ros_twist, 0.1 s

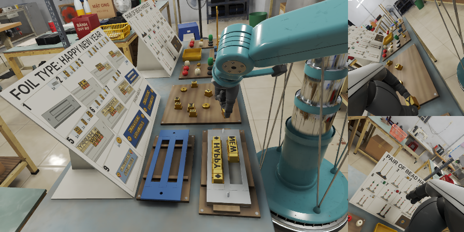R 464 -89 320, 0 0 -100, 100 0 0, 96, tips 15 -12 123, 21 106 124, 4 106 125. L 268 336 50, 0 -1 -100, -49 87 -1, 5, tips 15 -33 125, 15 -62 125, 7 -45 65. Base. Camera 170 821 379, 38 -73 -56, -92 -38 -13

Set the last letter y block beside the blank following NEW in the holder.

right_twist: {linear: {x: 0.000, y: 0.000, z: 0.000}, angular: {x: 0.00, y: 0.00, z: 0.00}}
right_gripper: {position: 0.096}
right_thumb: {thumb_x: 0.000, thumb_y: 0.000, thumb_z: 0.000}
right_index: {index_x: 0.000, index_y: 0.000, index_z: 0.000}
right_middle: {middle_x: 0.000, middle_y: 0.000, middle_z: 0.000}
left_twist: {linear: {x: -0.010, y: 0.023, z: 0.003}, angular: {x: -0.01, y: -0.02, z: 0.31}}
left_gripper: {position: 0.000}
left_thumb: {thumb_x: 0.000, thumb_y: 0.000, thumb_z: 0.000}
left_index: {index_x: 0.000, index_y: 0.000, index_z: 0.000}
left_middle: {middle_x: 0.000, middle_y: 0.000, middle_z: 0.000}
cmd_vel: {linear: {x: 0.000, y: 0.000}, angular: {z: 0.00}}
